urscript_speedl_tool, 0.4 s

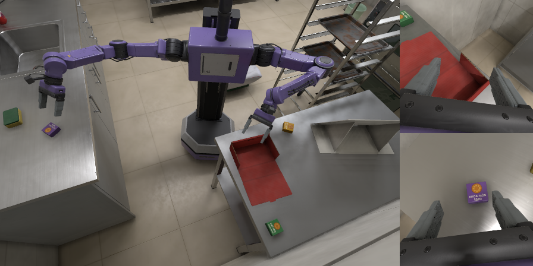R -650 764 574, -30 75 -59, -89 0 46, 84. L 280 829 493, -44 58 -69, -84 1 54, 84. Base. Camera 1802, 3 85 52, 100 -3 0

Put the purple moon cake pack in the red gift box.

speedl(in_tool([-0.001, -0.002, 0.001, 0.00, 0.00, 0.00]), a=5) # right
rq_move(28) # right
speedl(in_tool([0.001, 0.000, 0.001, 0.00, 0.00, 0.00]), a=5) # left
rq_move(26) # left
set_base([0.141, -0.003, -0.115])
